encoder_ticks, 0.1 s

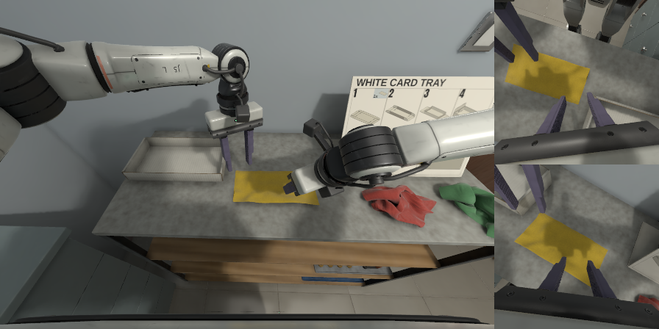R joints 114 44 -120 134 -113 64 75, 419 -141 953, 41 9 -91, 35 -94 6, 52. L joints 101 12 -102 76 -71 84 -94, 484 24 978, -10 -4 -99, -42 91 1, 52. Torso joints 385. Base. Head 0 49. Camera 148 0 1351, 66 0 -75, 0 -100 0
3340,2545,684,3573,762,2774,2901,52,3202,2189,885,2917,1242,3004,980,52,385,0,0,2048,2048,2601

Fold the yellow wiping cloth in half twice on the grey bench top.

3311,2507,691,3611,660,2820,3057,52,3197,2164,882,2884,1252,3008,908,52,385,0,0,2048,2050,2600
